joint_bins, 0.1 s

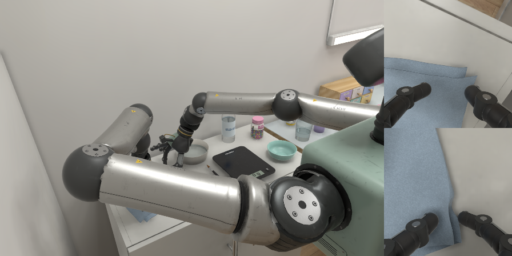R joints 94 -21 -113 27 -50 34 146, 676 226 845, 11 48 -87, 98 10 18, 21, tips 0 -20 145, 23 101 130, 0 19 146, -23 101 130. L joints 122 58 -123 105 -79 15 62, 505 369 869, 1 -2 -100, -33 94 -3, 36, tips 0 28 145, 23 -103 129, 0 -26 147, -23 -102 129. Torso joints 607. Camera -175 542 1510, 78 -39 -49, -48 -88 -5

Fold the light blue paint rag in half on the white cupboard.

134 129 129 134 120 126 127 41 128 128 128 128 128 128 128 128 128 128 128 128 127 126 128 129 129 127 130 74 128 128 128 128 128 128 128 128 128 128 128 128 128
